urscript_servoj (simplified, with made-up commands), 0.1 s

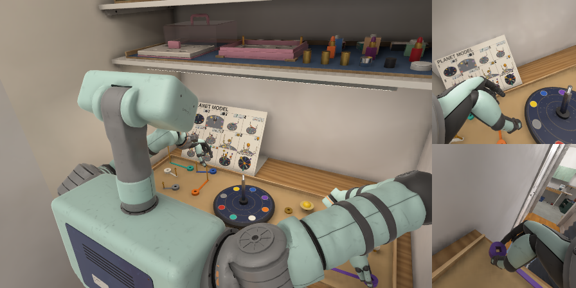R joints 95 65 -122 101 -115 111 8, 367 -407 60, 10 -46 -88, -98 -21 0, 17, tips 12 19 104, 13 59 105, 5 38 53. L joints 39 50 -17 123 80 -104 102, 491 187 192, 8 -43 -90, -98 -20 0, 36, tips 13 -6 104, 12 -72 105, 5 -36 62. Torso joints 300. Base. Camera -220 -345 737, 72 50 -48, 54 -84 -6
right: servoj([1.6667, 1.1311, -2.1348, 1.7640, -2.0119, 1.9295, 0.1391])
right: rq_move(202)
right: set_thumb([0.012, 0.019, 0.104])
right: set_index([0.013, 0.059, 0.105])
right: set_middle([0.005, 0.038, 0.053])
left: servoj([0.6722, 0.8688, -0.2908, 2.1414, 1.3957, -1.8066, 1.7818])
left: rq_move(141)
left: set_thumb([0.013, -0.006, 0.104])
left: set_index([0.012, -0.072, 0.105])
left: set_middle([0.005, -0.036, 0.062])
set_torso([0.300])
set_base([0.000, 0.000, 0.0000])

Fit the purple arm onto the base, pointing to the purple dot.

right: servoj([1.6734, 1.1279, -2.1330, 1.7660, -2.0077, 1.9367, 0.1382])
right: rq_move(250)
right: set_thumb([0.017, 0.054, 0.089])
right: set_index([0.019, 0.024, 0.089])
left: servoj([0.6718, 0.8692, -0.2904, 2.1423, 1.3960, -1.8067, 1.7823])
left: rq_move(142)
